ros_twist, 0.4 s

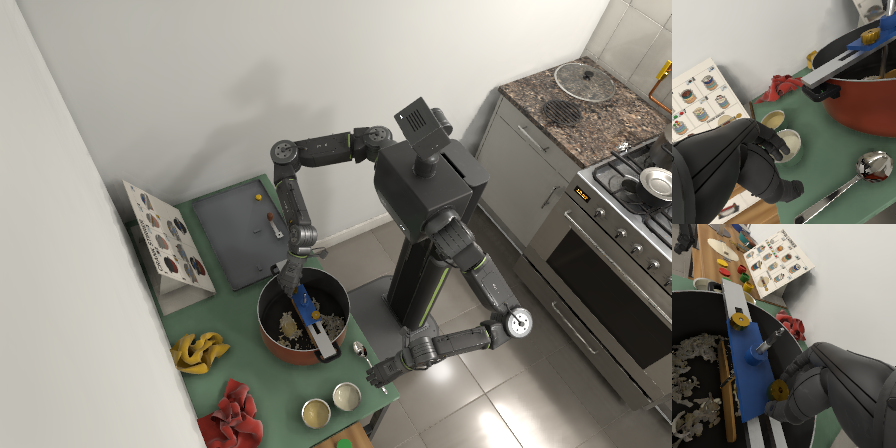R 492 15 178, 0 0 -100, 78 63 0, 18, tips 13 18 105, 12 60 105, 5 38 59, -9 35 52, -18 34 47. L 371 357 123, 0 -24 -97, -100 0 0, 35, tips 13 -15 105, 18 -63 105, 3 -63 105, -10 -64 102, -24 -66 92. Base. Camera 820 720 1620, -33 -49 -81, -88 48 6

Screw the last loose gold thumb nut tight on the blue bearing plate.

right_twist: {linear: {x: 0.000, y: 0.000, z: 0.000}, angular: {x: 0.00, y: 0.00, z: 0.00}}
right_gripper: {position: 0.006}
right_thumb: {thumb_x: -0.038, thumb_y: 0.024, thumb_z: -0.002}
right_index: {index_x: 0.037, index_y: -0.023, index_z: -0.002}
right_middle: {middle_x: 0.000, middle_y: 0.000, middle_z: 0.000}
right_ring: {ring_x: 0.000, ring_y: 0.000, ring_z: 0.000}
right_little: {little_x: 0.000, little_y: 0.000, little_z: 0.000}
left_twist: {linear: {x: 0.000, y: 0.000, z: 0.000}, angular: {x: 0.00, y: 0.00, z: 0.00}}
left_gripper: {position: 0.036}
left_thumb: {thumb_x: 0.000, thumb_y: 0.000, thumb_z: 0.000}
left_index: {index_x: 0.000, index_y: 0.000, index_z: 0.000}
left_middle: {middle_x: 0.000, middle_y: 0.000, middle_z: 0.000}
left_ring: {ring_x: 0.000, ring_y: 0.000, ring_z: 0.000}
left_little: {little_x: 0.000, little_y: 0.000, little_z: 0.000}
cmd_vel: {linear: {x: 0.000, y: 0.000}, angular: {z: 0.000}}
